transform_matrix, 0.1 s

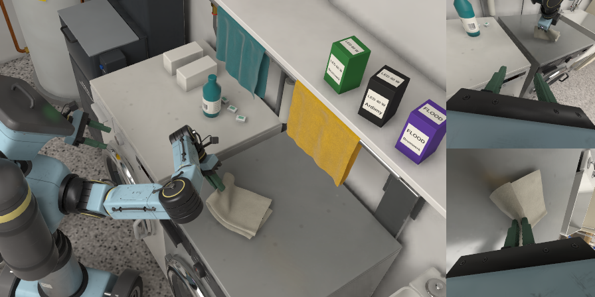R 209 -578 79, -21 -62 -75, -23 -71 66, 8. L 270 -171 147, 17 -88 -45, -99 -15 -7, 58. Camera -727 -746 1422, 63 11 -77, 21 -98 3
right matrix: 0.949 -0.232 -0.214 0.209 -0.316 -0.715 -0.624 -0.578 -0.008 0.659 -0.752 0.079; gripper: 0.008
left matrix: 0.006 -0.986 0.166 0.270 -0.453 -0.151 -0.879 -0.171 0.891 -0.070 -0.448 0.147; gripper: 0.058

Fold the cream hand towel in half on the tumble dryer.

right matrix: 0.949 -0.224 -0.224 0.218 -0.316 -0.698 -0.642 -0.548 -0.012 0.680 -0.733 0.047; gripper: 0.004
left matrix: 0.007 -0.986 0.166 0.270 -0.452 -0.151 -0.879 -0.170 0.892 -0.069 -0.447 0.147
